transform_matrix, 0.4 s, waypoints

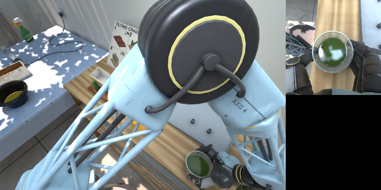R 122 -511 48, 46 34 -82, 59 -81 0, 87, tips 0 -58 176, 30 48 178, 0 52 178, -30 45 178. Base. Camera -10 -265 756, 62 -13 -78, -25 -97 -4
matrix: 0.659 0.593 0.462 0.122 0.489 -0.805 0.336 -0.511 0.571 0.004 -0.821 0.048; gripper: 0.087; thumb: 0.000 -0.058 0.176; index: 0.030 0.048 0.178; middle: 0.000 0.052 0.178; ring: -0.030 0.045 0.178
base: 0.000 0.000 0.000

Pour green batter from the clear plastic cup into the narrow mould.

matrix: 0.660 0.593 0.461 0.123 0.488 -0.805 0.337 -0.511 0.572 0.003 -0.821 0.052; gripper: 0.071; thumb: 0.000 -0.048 0.176; index: 0.030 0.040 0.177; middle: 0.000 0.048 0.178; ring: -0.030 0.036 0.177
base: 0.000 0.000 -0.001
